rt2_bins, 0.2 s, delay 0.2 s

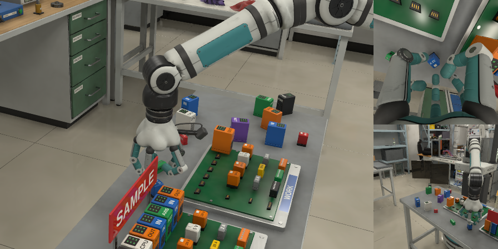R 635 422 51, -1 0 -100, 58 81 -1, 41, tips 0 -37 147, 26 -9 109, 14 19 147, -14 19 147, -25 -8 108. Base. Camera 300 1332 685, 25 -85 -46, -94 -32 8

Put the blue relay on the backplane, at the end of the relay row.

0 128 128 128 129 128 129 190 128 128 128 128 128 128 128 128 128 128 128 128 128 128 128 128 128 128
